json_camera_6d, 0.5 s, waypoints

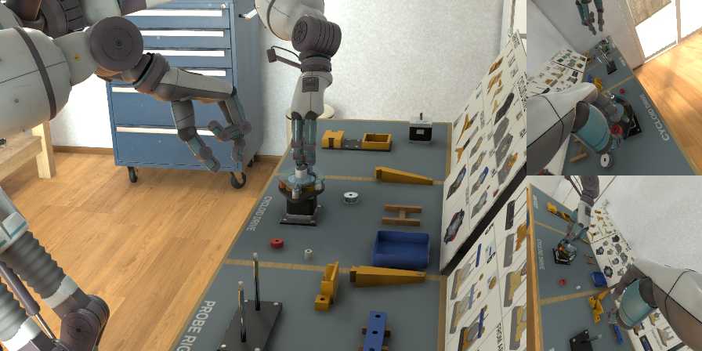R -62 -32 1257, 33 92 22, 85 -39 36, 10, tips 21 36 153, 24 79 155, 9 55 93. L 90 -47 1647, 4 93 37, 10 -37 92, 27, tips 21 -34 153, 34 -82 155, 9 -81 155. Base. Camera 691, -4 -93 -37
{"right": {"position": [-0.062, -0.032, 1.257], "rotation": [-0.417, -0.067, 0.906, 0.847, -0.391, 0.361], "gripper": 0.010, "thumb": [0.021, 0.036, 0.153], "index": [0.024, 0.079, 0.155], "middle": [0.009, 0.055, 0.093]}, "left": {"position": [0.090, -0.047, 1.647], "rotation": [-0.994, 0.002, 0.108, 0.099, -0.371, 0.923], "gripper": 0.027, "thumb": [0.021, -0.034, 0.153], "index": [0.034, -0.082, 0.155], "middle": [0.009, -0.081, 0.155]}, "base": [0.000, 0.000, 0.000]}

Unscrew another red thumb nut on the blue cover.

{"right": {"position": [-0.062, -0.032, 1.258], "rotation": [-0.418, -0.067, 0.906, 0.847, -0.390, 0.361], "gripper": 0.011, "thumb": [0.021, 0.036, 0.154], "index": [0.024, 0.080, 0.155], "middle": [0.009, 0.055, 0.093]}, "left": {"position": [0.091, -0.046, 1.648], "rotation": [-0.512, -0.304, 0.803, 0.858, -0.224, 0.463], "gripper": 0.027, "thumb": [0.021, -0.034, 0.153], "index": [0.034, -0.082, 0.155], "middle": [0.009, -0.081, 0.155]}, "base": [0.000, 0.000, 0.000]}
